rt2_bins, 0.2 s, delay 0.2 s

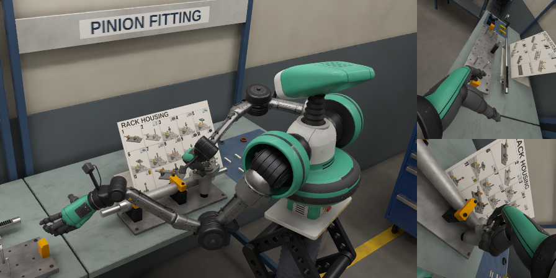R 378 113 140, -5 -43 -90, 99 -15 2, 10, tips 18 29 106, 17 65 108, 6 43 74, -10 40 66, -22 39 60. L 524 608 164, 88 -3 -48, 13 -95 30, 96, tips 15 12 123, 21 -106 124, 4 -106 125, -13 -107 122, -28 -104 102. Base. Camera -489 1260 1091, 51 -71 -49, -78 -62 8

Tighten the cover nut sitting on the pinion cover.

0 129 128 128 128 128 156 228 128 128 128 128 128 128 128 128 128 128 128 128 128 128 128 128 128 128 128 128 128 0 128 128 128 128 128 128 128 128 128 128 128 128 128 128 128 128 128 128
